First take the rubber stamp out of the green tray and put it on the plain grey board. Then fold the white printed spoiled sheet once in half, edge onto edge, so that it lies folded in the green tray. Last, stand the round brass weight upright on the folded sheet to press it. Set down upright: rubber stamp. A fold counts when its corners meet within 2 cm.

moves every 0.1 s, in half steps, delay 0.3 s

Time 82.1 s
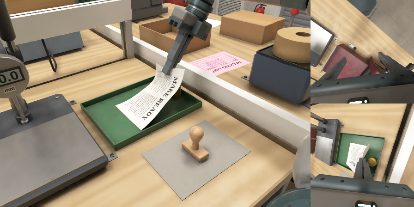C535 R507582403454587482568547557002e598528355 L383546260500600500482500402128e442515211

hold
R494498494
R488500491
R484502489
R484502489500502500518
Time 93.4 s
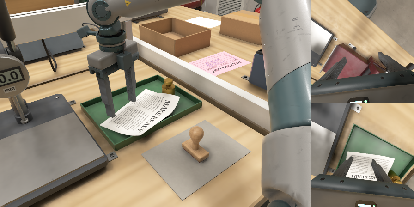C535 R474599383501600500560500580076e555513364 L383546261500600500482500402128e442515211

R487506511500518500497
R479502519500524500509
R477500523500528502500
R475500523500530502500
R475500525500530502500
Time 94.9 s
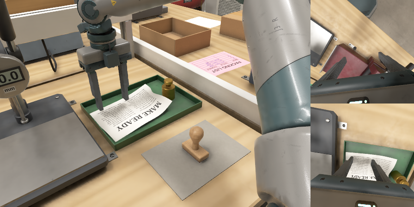C535 R468597390500600500582500558072e548511364 L383546261500600500482500402128e442514211

R625460533
R625480537
R611492537
R591498530
R559498519
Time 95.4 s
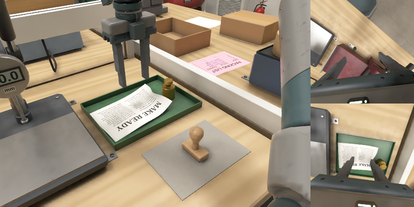C535 R488581395499600500582501558064e568508358 L383546260500600500482500402128e442515211

hold
R514498503
hold
hold
R504498498500500500500
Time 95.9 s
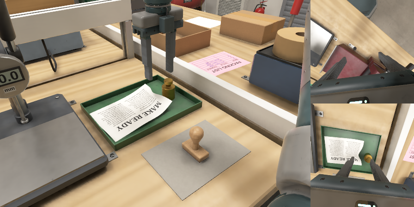C535 R502581400499600500582501558064e576509356 L383546260500600500482500402128e442515211

hold
R504500498500500500497
R518508505
R531522513500500500497
R537542516
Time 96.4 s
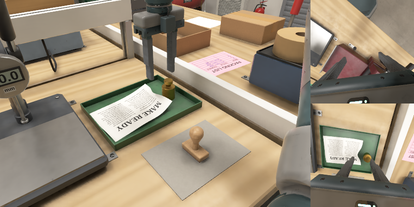C535 R503581400500600500582500558062e576509356 L383546260500600500482500402128e442515211

R533560513
R522568509
R512566503
R506552500
R504538498
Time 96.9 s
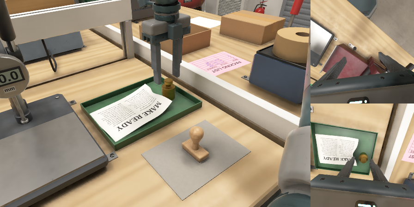C535 R508588403500600500582500558059e579512356 L383546260500600500482500402128e442515211

hold
R502510498
hold
R502500498500500500466
hold
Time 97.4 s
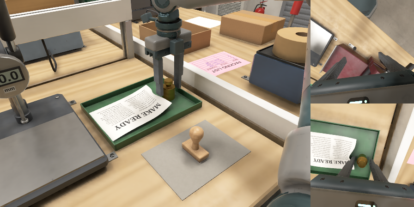C535 R509597403500600500582500558059e580515358 L383546260500600500482500402128e442515211

hold
hold
hold
hold
R498486498
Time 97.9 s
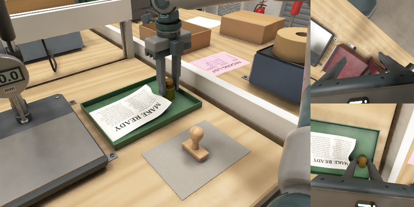C535 R509598403500600500582500558041e580515358 L383546260500600500482500402128e442515211

R494474496
R484466493
R479464487
R473468481
R471478477
R473484479
R477486479
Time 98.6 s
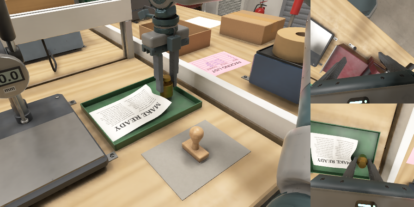C535 R506594403500600500582500558041e579514358 L383546261500600500482500402128e442515211

R481484481
R485482481
R487480483
R489478483
R493482488
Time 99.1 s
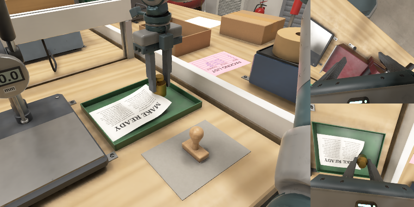C535 R501592399500600500582500558041e576513359 L383546261500600500482500402128e442515211

hold
hold
hold
hold
R508500502
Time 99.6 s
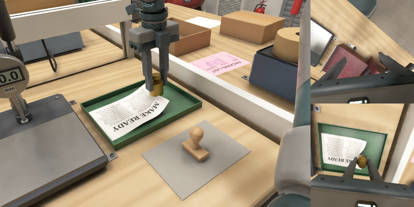C535 R499590397500600500582500558041e575512358 L383546261500600500482500402128e442515211

R514508507
R520514511
R520518511
R518522511
R512522507
R500516496
R489506487
